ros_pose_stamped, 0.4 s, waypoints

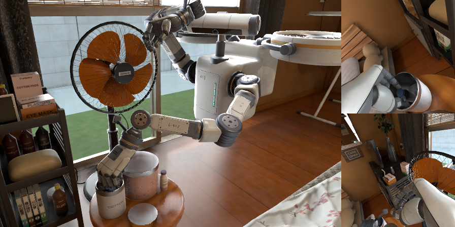R 389 32 779, 61 47 -64, 64 -77 4, 8, tips 15 35 124, 21 58 125, 4 58 125, -13 59 122, -27 61 109. L 625 176 394, 0 1 -100, -99 -16 0, 6, tips 15 -33 124, 16 -62 126, 6 -45 63, -10 -43 56, -22 -42 51. Camera 829 762 885, -53 -75 -39, -82 57 1
right_pose: {position: {x: 0.3891, y: 0.0324, z: 0.7792}, orientation: {x: -0.849, y: -0.313, z: -0.405, w: 0.128}}
right_gripper: {position: 0.0077}
right_thumb: {thumb_x: 0.0151, thumb_y: 0.0354, thumb_z: 0.1244}
right_index: {index_x: 0.0210, index_y: 0.0581, index_z: 0.1252}
right_middle: {middle_x: 0.0040, middle_y: 0.0582, middle_z: 0.1249}
right_ring: {ring_x: -0.0125, ring_y: 0.0592, ring_z: 0.1220}
right_little: {little_x: -0.0275, little_y: 0.0611, little_z: 0.1094}
left_pose: {position: {x: 0.6250, y: 0.1760, z: 0.3935}, orientation: {x: -0.761, y: 0.649, z: 0.005, w: 0.003}}
left_gripper: {position: 0.0059}
left_thumb: {thumb_x: 0.0155, thumb_y: -0.0327, thumb_z: 0.1244}
left_index: {index_x: 0.0160, index_y: -0.0622, index_z: 0.1257}
left_middle: {middle_x: 0.0064, middle_y: -0.0450, middle_z: 0.0629}
left_ring: {ring_x: -0.0105, ring_y: -0.0432, ring_z: 0.0557}
left_little: {little_x: -0.0221, little_y: -0.0418, little_z: 0.0509}

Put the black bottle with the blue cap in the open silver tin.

right_pose: {position: {x: 0.3893, y: 0.0323, z: 0.7792}, orientation: {x: -0.850, y: -0.310, z: -0.407, w: 0.128}}
right_gripper: {position: 0.0080}
right_thumb: {thumb_x: 0.0150, thumb_y: 0.0351, thumb_z: 0.1246}
right_index: {index_x: 0.0210, index_y: 0.0581, index_z: 0.1259}
right_middle: {middle_x: 0.0040, middle_y: 0.0585, middle_z: 0.1245}
right_little: {little_x: -0.0274, little_y: 0.0611, little_z: 0.1094}
left_pose: {position: {x: 0.6256, y: 0.1757, z: 0.4215}, orientation: {x: -0.761, y: 0.649, z: 0.006, w: -0.003}}
left_gripper: {position: 0.0130}
left_thumb: {thumb_x: 0.0152, thumb_y: -0.0277, thumb_z: 0.1244}
left_index: {index_x: 0.0159, index_y: -0.0661, index_z: 0.1257}
left_middle: {middle_x: 0.0064, middle_y: -0.0450, middle_z: 0.0628}
left_ring: {ring_x: -0.0103, ring_y: -0.0426, ring_z: 0.0558}
left_little: {little_x: -0.0214, little_y: -0.0409, little_z: 0.0516}
